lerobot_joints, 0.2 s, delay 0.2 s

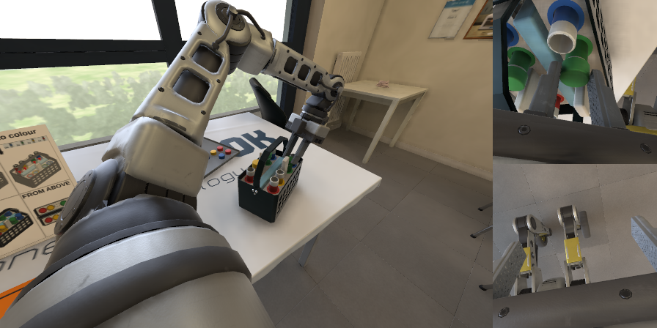R joints 107 49 -70 112 -65 115 -109, 351 -198 1047, 0 0 -100, 0 -100 0, 110. L joints -49 141 27 78 -47 90 8, 430 362 910, -38 4 -92, -9 -100 0, 29. Torso joints 303. Base. Head 58 36. Camera 86 74 1192, 43 69 -59, 85 -53 0
{"right_j1.pos": 107.3, "right_j2.pos": 48.9, "right_j3.pos": -69.9, "right_j4.pos": 111.7, "right_j5.pos": -65.1, "right_j6.pos": 115.3, "right_j7.pos": -109.5, "right_grip.pos": 100, "left_j1.pos": -49.0, "left_j2.pos": 140.9, "left_j3.pos": 27.0, "left_j4.pos": 78.3, "left_j5.pos": -46.9, "left_j6.pos": 90.3, "left_j7.pos": 7.6, "left_grip.pos": 26, "t1.pos": 302.5, "forward.pos": 0.0, "left.pos": 0.0, "turn_left.pos": 0.0, "pan.pos": 58.0, "tilt.pos": 35.9}

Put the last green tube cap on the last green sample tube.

{"right_j1.pos": 107.2, "right_j2.pos": 48.9, "right_j3.pos": -69.9, "right_j4.pos": 111.7, "right_j5.pos": -65.1, "right_j6.pos": 115.3, "right_j7.pos": -109.5, "right_grip.pos": 100, "left_j1.pos": -49.3, "left_j2.pos": 140.9, "left_j3.pos": 26.9, "left_j4.pos": 78.5, "left_j5.pos": -47.0, "left_j6.pos": 89.9, "left_j7.pos": 7.7, "left_grip.pos": 0, "t1.pos": 302.5, "forward.pos": 0.0, "left.pos": 0.0, "turn_left.pos": 0.0, "pan.pos": 57.9, "tilt.pos": 35.9}
